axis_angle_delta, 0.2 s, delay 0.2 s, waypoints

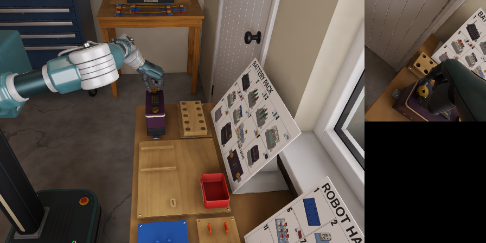R 519 196 118, 0 0 -100, 99 14 0, 9, tips 11 30 124, 19 63 125, 7 45 70, -10 42 62, -22 41 56. Camera 563 -749 758, 6 75 -65, 100 -6 2

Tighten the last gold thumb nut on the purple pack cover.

position: -0.1 0.0 0.0; gripper: 1.4; thumb: 0.5 -0.5 0.0; index: -0.4 0.6 0.0; middle: 0.0 0.0 -0.1; ring: 0.0 0.0 0.0; little: 0.0 0.0 -0.1
